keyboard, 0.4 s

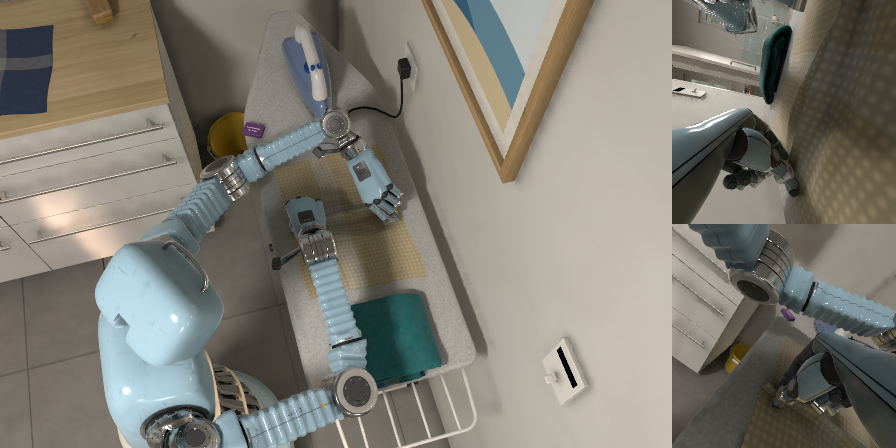R -102 1441 732, 0 100 0, -25 0 97, 0, tips 16 76 127, 18 91 126, 7 72 70, -9 65 58, -22 62 51. L 118 1442 786, 56 82 16, -25 -2 97, 15, tips 17 -61 127, 16 -116 127, 6 -70 82, -9 -63 71, -20 -60 63. Camera 2337, -1 89 45, 100 1 0

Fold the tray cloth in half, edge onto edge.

L> d1 r1 s1 x11 thumb 0 -7 1 index 0 7 -1
